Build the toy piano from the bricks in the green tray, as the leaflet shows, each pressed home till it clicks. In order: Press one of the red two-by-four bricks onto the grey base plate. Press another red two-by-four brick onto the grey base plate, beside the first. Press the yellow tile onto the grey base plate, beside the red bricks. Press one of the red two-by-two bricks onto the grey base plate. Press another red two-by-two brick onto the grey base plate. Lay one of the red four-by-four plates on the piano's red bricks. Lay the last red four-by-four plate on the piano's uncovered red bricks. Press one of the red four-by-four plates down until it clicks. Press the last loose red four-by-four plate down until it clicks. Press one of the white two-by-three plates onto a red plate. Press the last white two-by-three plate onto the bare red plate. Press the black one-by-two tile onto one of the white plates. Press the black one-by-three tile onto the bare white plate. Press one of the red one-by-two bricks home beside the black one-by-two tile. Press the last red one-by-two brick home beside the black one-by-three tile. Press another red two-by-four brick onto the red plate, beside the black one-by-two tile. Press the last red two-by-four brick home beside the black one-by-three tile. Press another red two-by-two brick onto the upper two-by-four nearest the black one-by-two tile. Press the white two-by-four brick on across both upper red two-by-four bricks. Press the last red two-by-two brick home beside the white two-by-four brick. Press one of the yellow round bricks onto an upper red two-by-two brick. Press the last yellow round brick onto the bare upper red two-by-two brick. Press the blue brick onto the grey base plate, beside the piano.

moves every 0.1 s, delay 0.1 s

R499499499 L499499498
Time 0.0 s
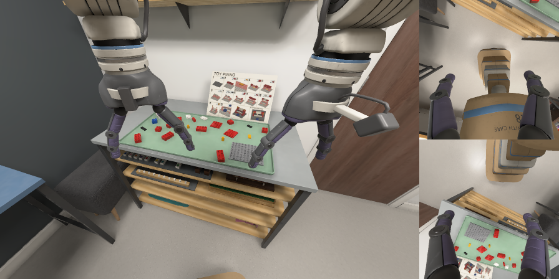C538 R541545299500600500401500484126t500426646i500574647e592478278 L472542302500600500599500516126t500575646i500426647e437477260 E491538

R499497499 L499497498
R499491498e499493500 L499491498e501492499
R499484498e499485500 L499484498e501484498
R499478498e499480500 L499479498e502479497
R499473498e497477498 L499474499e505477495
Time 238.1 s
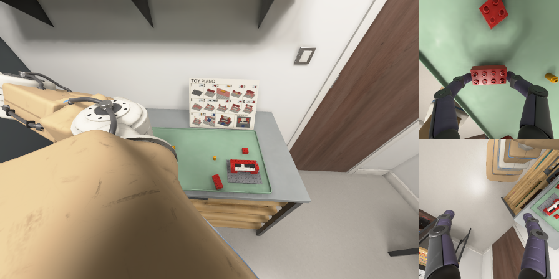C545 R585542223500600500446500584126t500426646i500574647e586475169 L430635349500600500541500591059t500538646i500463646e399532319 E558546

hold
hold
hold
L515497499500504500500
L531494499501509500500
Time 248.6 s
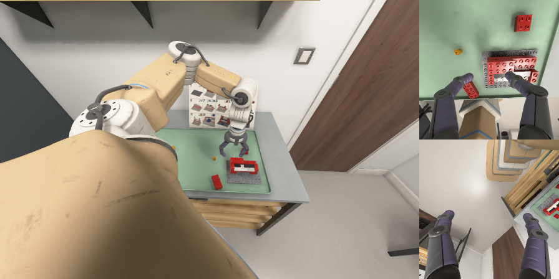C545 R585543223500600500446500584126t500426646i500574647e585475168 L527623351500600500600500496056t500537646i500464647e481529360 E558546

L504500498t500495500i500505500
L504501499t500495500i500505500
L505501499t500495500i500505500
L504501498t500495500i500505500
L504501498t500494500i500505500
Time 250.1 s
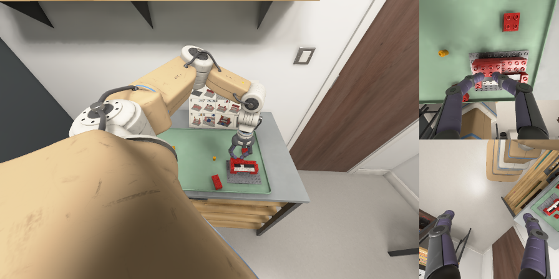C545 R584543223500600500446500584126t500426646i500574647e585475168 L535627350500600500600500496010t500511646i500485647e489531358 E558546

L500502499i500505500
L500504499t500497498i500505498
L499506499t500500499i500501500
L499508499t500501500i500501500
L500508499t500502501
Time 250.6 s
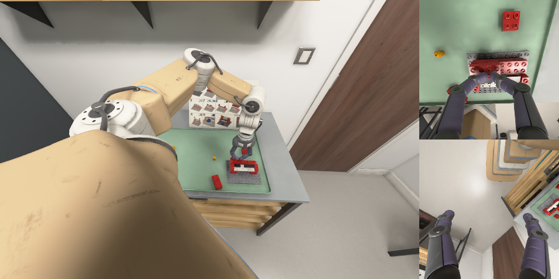C545 R584543223500600500446500584126t500426646i500574647e585475168 L536630350500600500600500496001t500509645i500491645e490533358 E558546

L499508498
L499507498t500499500i500502500
Lt500496499i500507498
Li500508497
L498507498t500496498i500508497
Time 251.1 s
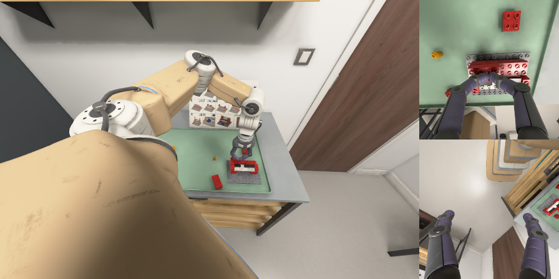C545 R585543224500600500446500584126t500426646i500574647e586476169 L536631351500600500600500497000t500507644i500493644e491534358 E558546

hold
L498508498t500496498i500509497
L498511498t500494498i500512496
L498512498t500491497i500516494
Lt500489496i500519492
Lt500489495i500520491
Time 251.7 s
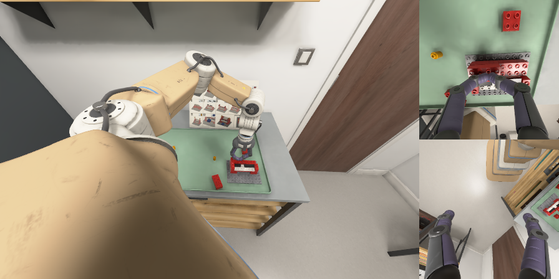C545 R585543224500600500446500584126t500426646i500574647e586476169 L537631351501600501600499496000t500505643i500493643e491534358 E558546

hold
Lt500491496i500519492
hold
L498513498
hold
hold
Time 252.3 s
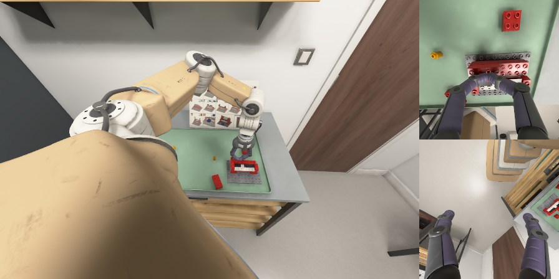C545 R585543224500600500446500584126t500426646i500574647e586476169 L537631351500600501600500496000t500504642i500493643e491534358 E558546

L499499498
L499487498t500495498i500514495
L499476498t500503501i500501500
L498472498t500508502i500492502
L498481498t500508502i500491502
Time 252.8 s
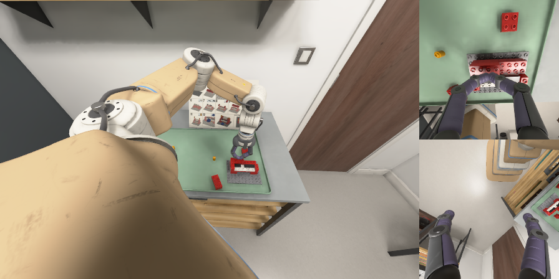C545 R584543223500600500446500584126t500426646i500574647e585475168 L536625350500600500600500496000t500507644i500494644e488530358 E558546

hold
Lt500503501i500496501
hold
hold
hold
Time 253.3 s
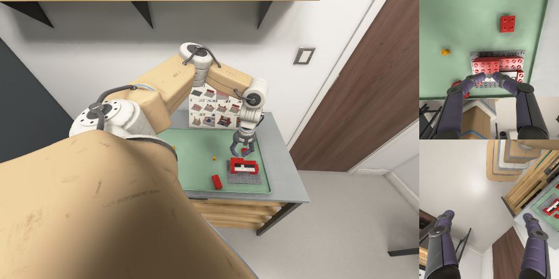C545 R584543223500600500446500584126t500426646i500574647e585475168 L536622350500600500600500496012t500515646i500486646e488529358 E558546

Lt500503501i500497501
Lt500517505i500483505
Lt500538505i500461505
Lt500548501i500450501
Lt500541496i500455496
Lt500524495
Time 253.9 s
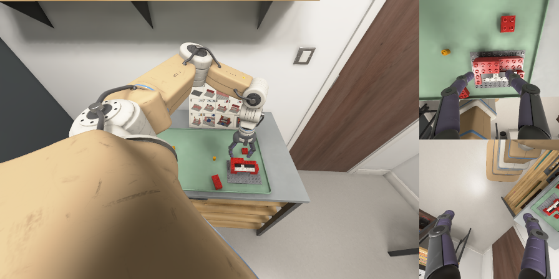C545 R584543223500600500446500584126t500426646i500574647e585475168 L536622350500600500600500496094t500556651i500446652e488529358 E558546

Lt500514496
hold
hold
L498499497t500499500i500500499
L491500491500498500500t500486500i500511499
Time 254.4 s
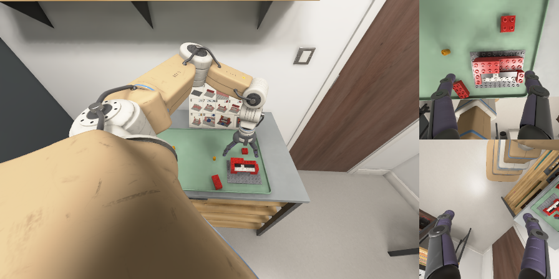C545 R584543223500600500446500584126t500426646i500574647e585475168 L536622350500600500600500496126t500576646i500427647e488529358 E558546

L483502484500495500500t500487500
L474505478500492500500t500489500i500511500e487502504
L469508473500491500500t500493500i500511500
L467510471499491500500t500494500i500512500
L467513471499491500500t500494500i500512500
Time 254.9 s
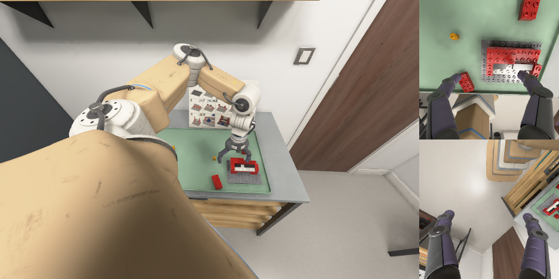C545 R584543223500600500446500584126t500426646i500574647e585475168 L524626340500600500600500508101t500560647i500442647e481532360 E558546

L469517473499491501500t500494500i500511500
L472520475500491501500t500493500i500512495
L479520481500491500500t500493500i500512491
L487518487500491500500t500492500i500513485
L493514493500493500500t500492497i500511488
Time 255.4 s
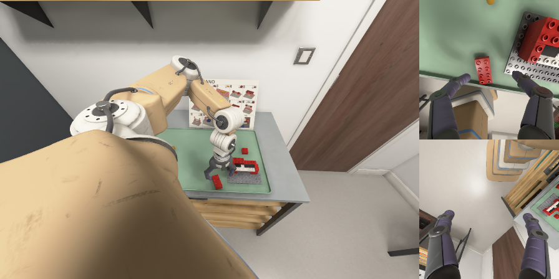C545 R585543223500600500446500584126t500426646i500574647e586475168 L510636328500600500597500525072t500550647i500462641e479540361 E558546

L497510497500496500500t500492494i500504493
L498504498500498500500t500492491i500503497
L499500499t500490488i500503499
Lt500489489
Lt500491496i500503499
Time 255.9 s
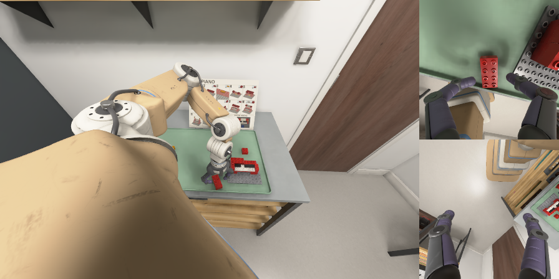C545 R585543223500600500446500584126t500426646i500574647e586475168 L509640327500600500595500531048t500535635i500471631e479542360 E558546

Lt500496503i500511496
Lt500503502i500501500
Lt500501497i500498501
L499500499t500499495
L499501499
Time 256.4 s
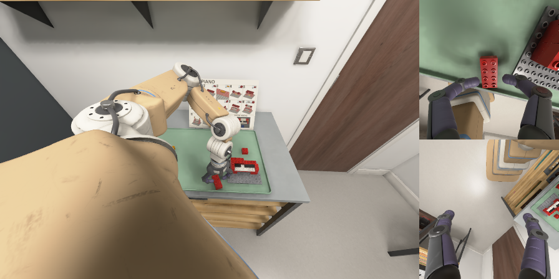C545 R585543223500600500446500584126t500426646i500574647e586475168 L509640327500600500595500531041t500531631i500473630e479542360 E558546

L499503499t500499499i500504498
L499505499499501500500t500499500i500499500
L499507499t500499500i500499500e501502500
L499507500
L500504499
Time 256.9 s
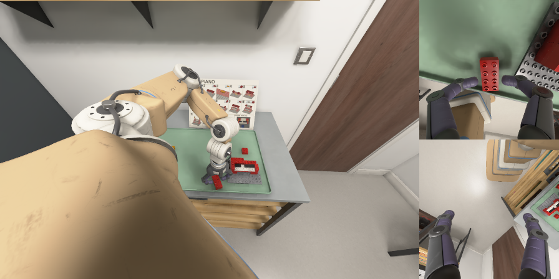C545 R585542223500600500446500584126t500426646i500574647e585475168 L509643327500600499595501530040t500529630i500472630e479543360 E558546

L500502499
hold
hold
hold
L499499499501499499500t500495500i500505501
hold
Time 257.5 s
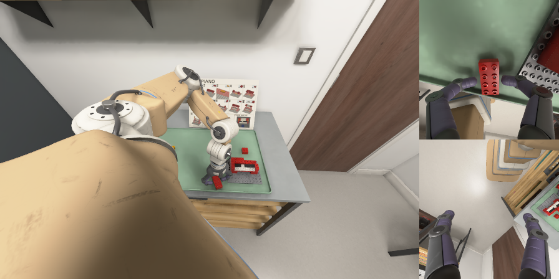C545 R585542223500600500446500584126t500426646i500574647e585475168 L509644327500600499595500530040t500529630i500472630e479544360 E558546

Lt500495500i500505500
Li500505500
Lt500498500i500505500
Lt500503500i500501500
Lt500501499i500503498
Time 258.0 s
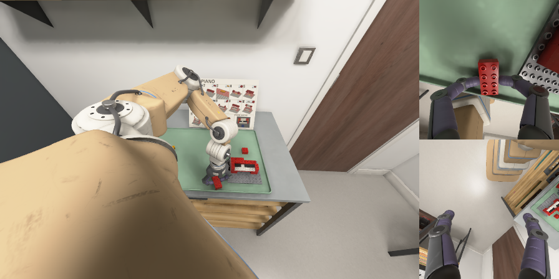C545 R585542223500600500446500584126t500426646i500574647e585475168 L509644327501600500595500531029t500524631i500478631e479544360 E558546

Lt500499498i500505497
hold
L500498499t500496499i500505499
L499494499i500505499
L499490499
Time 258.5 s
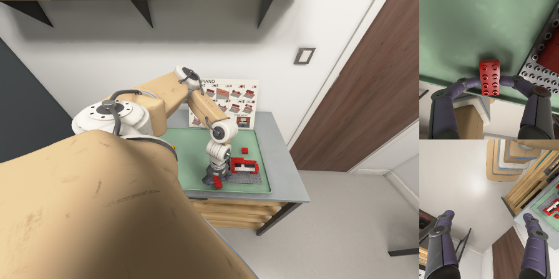C545 R585542223500600500446500584126t500426646i500574647e585475168 L509643327501600500595499531028t500524630i500480630e478544360 E558546

L500483499
L499478498
L499485498
L499494499
hold
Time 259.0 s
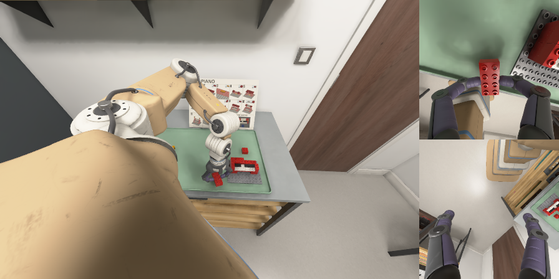C545 R585542223500600500446500584126t500426646i500574647e585475168 L509637327501600500595499531028t500524630i500480630e478540361 E558546

hold
L504487501501494500500
L509474504501488500500
L520466509500482500500
L528465514500479500500
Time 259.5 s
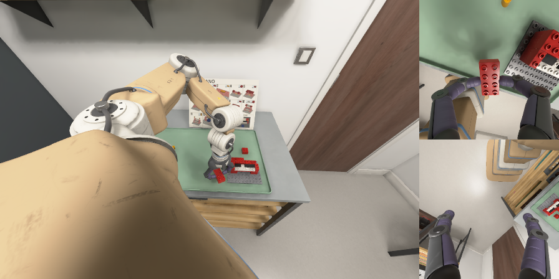C545 R585542223500600500446500584126t500426646i500574647e585475168 L513628329501600501589499546028t500524630i500480630e479534361 E558546

L535468517501477500500e519472494
L538473519501477501500e524472492
L541479521501477500500e524482491
L543486521501477500500e527493490
L543497522501477500500e530502489
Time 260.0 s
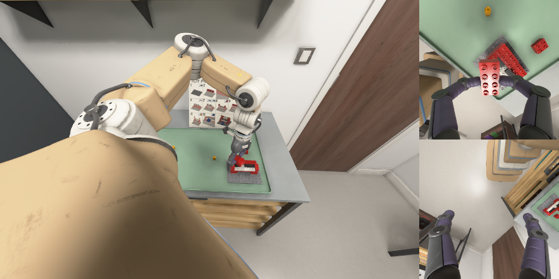C545 R585542223500600500446500584126t500426646i500574647e585475168 L534615341500600502561499580028t500524630i500480630e490523357 E558546

L541508521501478499500e533508486
L535523518501477499500
L525534513501477499500
L513534508502477499500
L505528503502478499500
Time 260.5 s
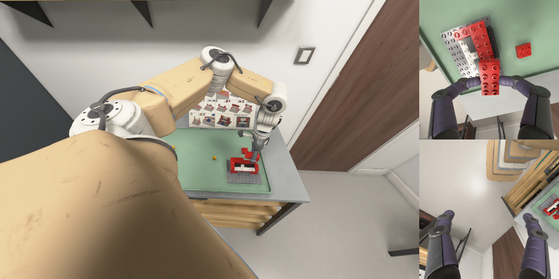C545 R584543223500600500446500584126t500426646i500574647e585475168 L551628350499600502521499598028t500524630i500480630e504533351 E558546

L501519500501484499500
L499511499501490499500
L498505499
hold
L499499499
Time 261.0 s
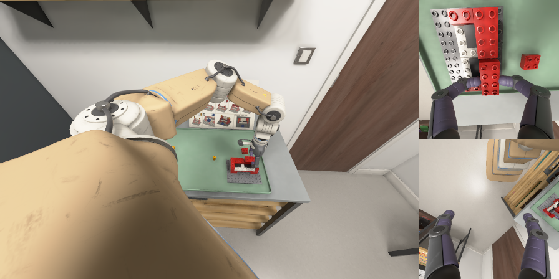C545 R584542223500600500446500584126t500426646i500574647e585475168 L551634350499600503504497600028t500524630i500480630e505538350 E558546

L499499499500500500500
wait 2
L498499499499500500500
L496500498
L496500498499499500500
L498501499
L499501499
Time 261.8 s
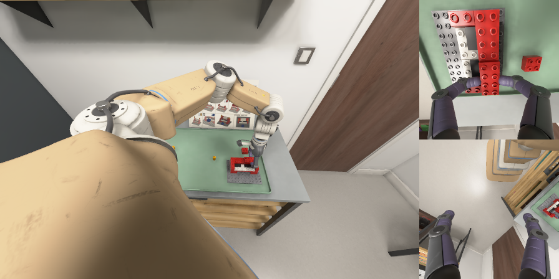C545 R584542223500600500446500584126t500426646i500574647e585475168 L550635350499600501503499600028t500524630i500480630e504538350 E558546

L499501499
L499500499
L499500499
hold
hold
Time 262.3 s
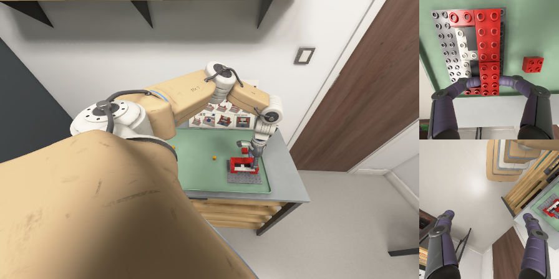C545 R584543223500600500446500584126t500426646i500574647e585475168 L550636350499600501503499600028t500524630i500480630e505539350 E558546

hold
L499498499t500499500i500501500
Lt500501500i500499500
L499497499t500503500i500497500
L499493499t500505500i500495500
L499489499
L499488499499500499500t500502500i500496500
L498489500
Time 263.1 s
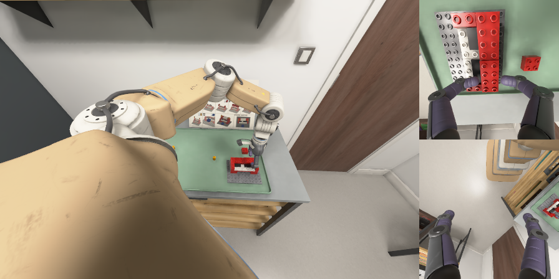C545 R584543223500600500446500584126t500426646i500574647e585475168 L550632350500600500503500600038t500529630i500474631e503537351 E558546

L498492500499500499500t500499500i500498500
hold
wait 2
L500498499t500494500i500505500
L500497499
Li500505500
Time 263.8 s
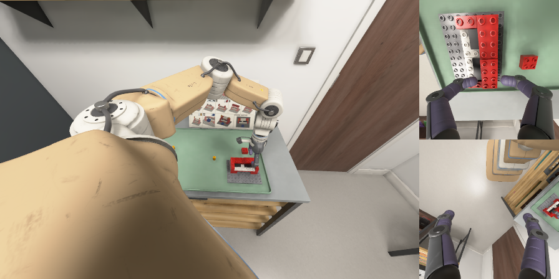C545 R584543223500600500446500584126t500426646i500574647e585475168 L550630350500600500503500600032t500524630i500476631e502536352 E558546

L499499499t500498500i500505500
L499500499t500499500i500505500
Lt500498500i500505500
L499500499t500497500i500505500
Lt500497500i500505500
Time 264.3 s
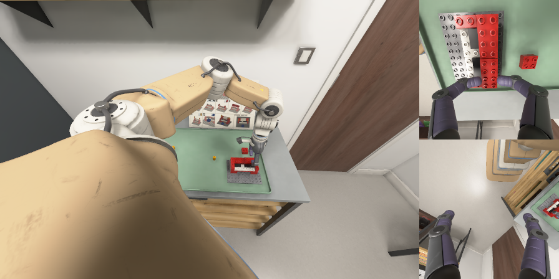C545 R584542223500600500446500584126t500426646i500574647e585475168 L550631350500600500503500600023t500521630i500482631e503536351 E558546

Lt500496500i500505500
L499499499i500505500
L499500499t500496500i500505500
L499501499t500496500i500504500
L499502498t500496500
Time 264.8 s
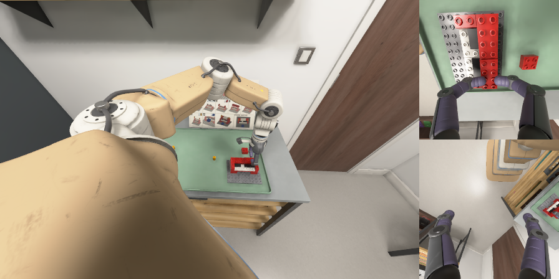C545 R584542223500600500446500584126t500426646i500574647e585475168 L550631350500600500503500600011t500516630i500489631e503536351 E558546

L499503498t500496500
L499506499t500500499i500501499
L499509499t500499499i500505498
L498511499t500497498i500509496
L498512500500500501500t500494498i500512495
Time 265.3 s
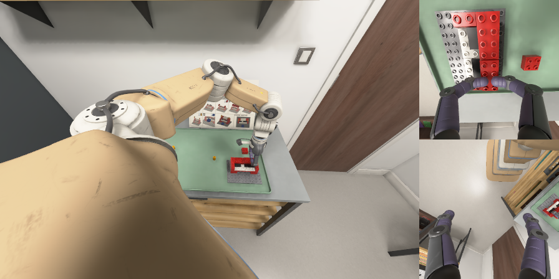C545 R585543223500600500446500584126t500426646i500574647e585475169 L551634350501600500503500600002t500512627i500493628e503538351 E558546

hold
Li500505499
Lt500497502i500504500
Lt500498502i500503500
Li500502501
L498509497t500499503
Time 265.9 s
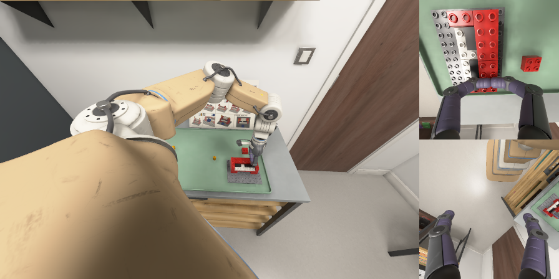C545 R585543223500600500446500584126t500426646i500574647e586475169 L551635351500600501503499600000t500510625i500497625e504538351 E558546

L498511497
L498511497i500501502
hold
Li500502501
hold
L498509497t500498503
L498499497t500500504i500499503
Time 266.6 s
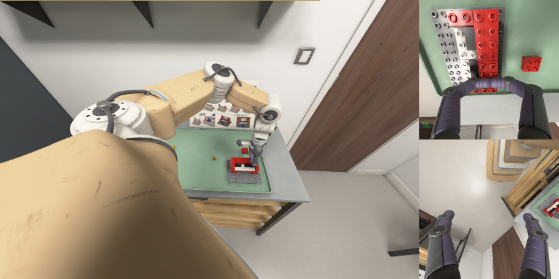C545 R585543224500600500446500584126t500426646i500574647e586475169 L551635351501600501503499600000t500509624i500497624e504539351 E558546

L498487497t500502505i500494505
L499477498t500504505i500490505
L498473498t500504502
L498482498
L499493499t500501500
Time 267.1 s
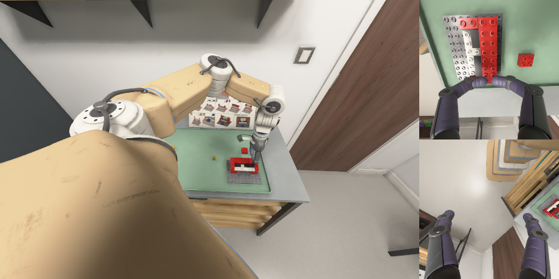C545 R584542223500600500446500584126t500426646i500574647e585475168 L550626350500600500503500600009t500514630i500488630e502533352 E558546

hold
hold
Lt500500501
Lt500507507i500493507
Lt500524515i500474516
Lt500544517i500458517
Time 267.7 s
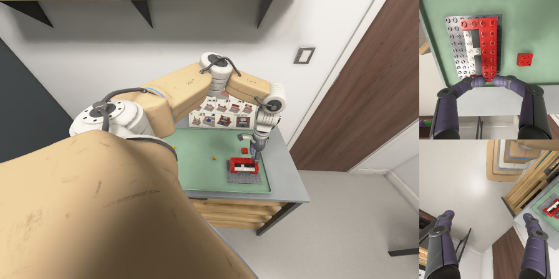C545 R584542223500600500446500584126t500426646i500574647e585475168 L550626350500600500503500600017t500517634i500484634e502533352 E558546

Lt500550510i500451510
Lt500534502
Lt500520497i500476497
Li500489498
Lt500505499
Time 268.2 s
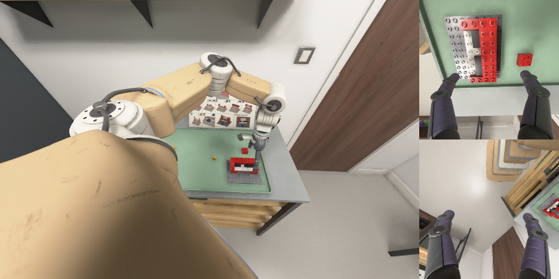C545 R584542223500600500446500584126t500426646i500574647e585475168 L550626350500600500503500600125t500572647i500430647e502533352 E558546

hold
L496498499t500494501i500507500
L485497500t500487500i500512500e490495506
L471496502500499500500
L458497503500498500500t500491499i500510499
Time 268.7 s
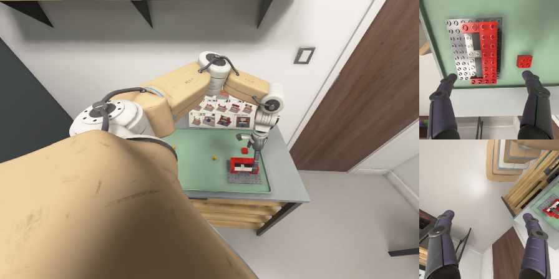C545 R584542223500600500446500584126t500426646i500574647e585475168 L546625350500600500503500600114t500566647i500435647e496532355 E558546

L450499504t500494499i500510499
L445500504500498500500t500495500i500511500
L447501504t500494500i500512500
L447501504499498500500t500493500i500513500
L446501504499498501500t500492500i500512500
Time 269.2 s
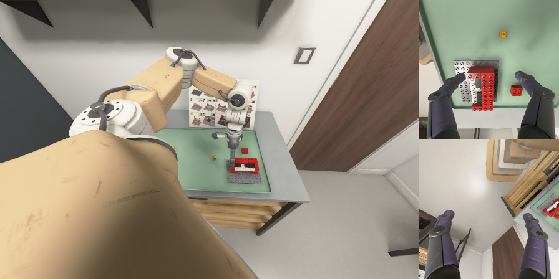C545 R584542223500600500446500584126t500426646i500574647e585475168 L519626352501600500499500600088t500555646i500450647e469532362 E558546

L447501503500498501500t500492500i500512500
L448502503t500492500i500512500
L448502503500499500500t500493500i500505500
L447502504500498500500t500492500i500505500
L446503504500498501500t500492500i500504500
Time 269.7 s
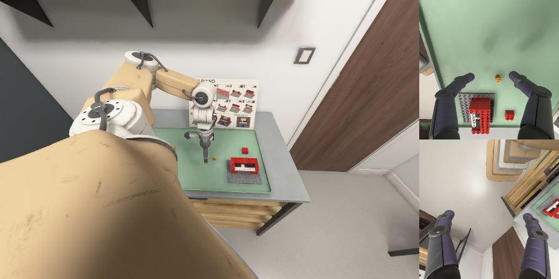C545 R585542223500600500446500584126t500426646i500574647e585475168 L490627355501600500496500600062t500544646i500465647e439535357 E558546

L448503503500498501500t500496500i500501500
L448502504t500493499i500513498
L447503503500498500500t500495500i500501500
L447503503500498500500t500495500
L447503504500498501500t500496500i500502500
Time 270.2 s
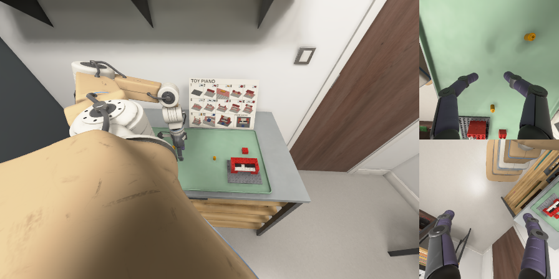C545 R585542223500600500446500584126t500426646i500574647e586475168 L459630357501600500492500600045t500533646i500471646e414536341 E558546

L447503504501498501500t500498500i500498500e471501466
L448503504501498500500
L447503503500498500500
L447504504
L448504504501499501500
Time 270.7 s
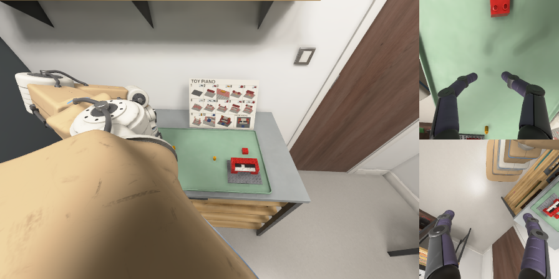C545 R585543223500600500446500584126t500426646i500574647e586475168 L430633360501600499489501599045t500531646i500470646e401535324 E558546

L450504503501498501500e491499483
L459503502501498500500e493501487
L469503502501498500500e497501493
L479503501
L488502500
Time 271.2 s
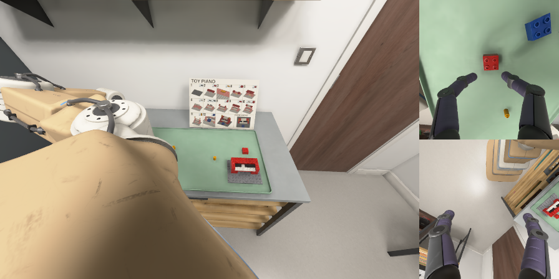C545 R585543223500600500446500584126t500426646i500574647e586475168 L410635361501600500486500599045t500531646i500470646e399534318 E558546

L494500499
hold
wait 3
L500499499
L501499499
hold
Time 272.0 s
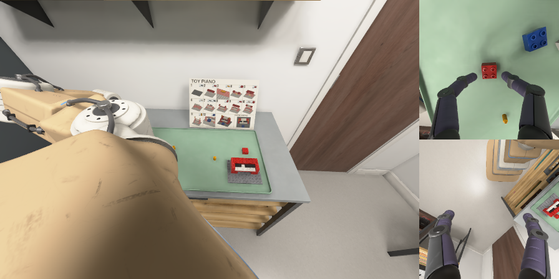C545 R585543223500600500446500584126t500426646i500574647e586475168 L408636361500600500486500599045t500531646i500470646e399534318 E558546

hold
L500499499
L500504498500499500500
L500508498
L500510498
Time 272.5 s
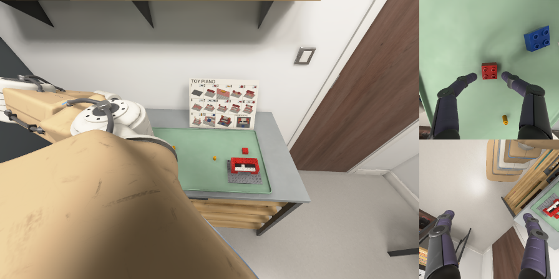C545 R585543223500600500446500584126t500426646i500574647e586475168 L408638361500600500485500599045t500531646i500470646e399536319 E558546

L500509498500500501500
L500505499
L500502499500500500500
hold
L499499498
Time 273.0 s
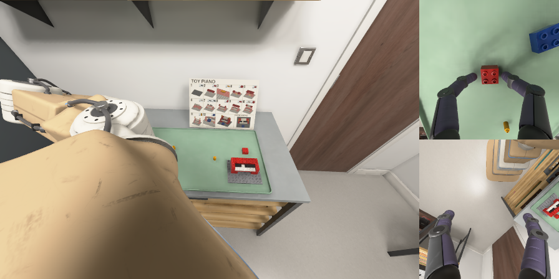C545 R585543223500600500446500584126t500426646i500574647e586475168 L409642361500600500485500599045t500531646i500470646e400537320 E558546

L499499498
hold
Lt500496500i500504500
hold
Lt500496500i500504500
Lt500496500i500504500
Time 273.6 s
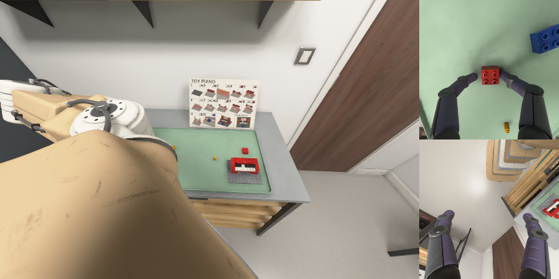C545 R585543223500600500446500584126t500426646i500574647e586475168 L408642361500600500485500599039t500528646i500472646e400537320 E558546

Lt500496500i500504500
Lt500496500i500504500
Lt500496500i500504500
Lt500496500i500504500
L500498499t500499500i500501500
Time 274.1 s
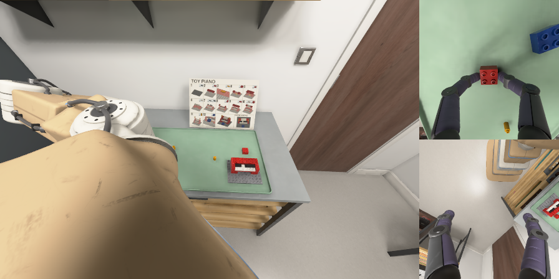C545 R585543223500600500446500584126t500426646i500574647e586475168 L408642361500600500485500599029t500523646i500477647e400537320 E558546

L500497499t500497499i500506499
L500496499t500494498i500511497
L500492499t500492497i500513496
L500487499
L500483498t500491497i500513496
L500481498
